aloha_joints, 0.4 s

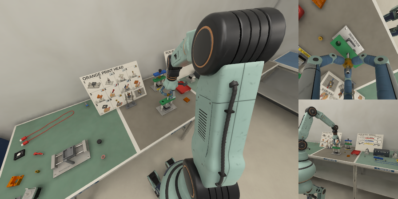R joints 27 14 107 5 51 -140, 394 -201 143, 0 -1 -100, -36 93 -1, 19, tips 0 -18 131, 15 9 131, -15 8 131. Torso joints 255. Base. Head -31 48. Camera 41 169 652, 57 -34 -74, -52 -86 0
[0.464, 0.247, 1.861, 0.079, 0.894, -2.446, 0.13, 0.000, -0.018, 0.131, 0.015, 0.009, 0.131, -0.015, 0.008, 0.131, 0.255, 0.000, 0.000, 0.000, -0.541, 0.838]

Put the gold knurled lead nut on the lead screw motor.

[0.461, 0.257, 1.852, 0.079, 0.898, -1.517, 0.03, 0.000, -0.013, 0.129, 0.008, 0.006, 0.127, -0.008, 0.003, 0.127, 0.255, 0.000, 0.000, 0.000, -0.542, 0.838]
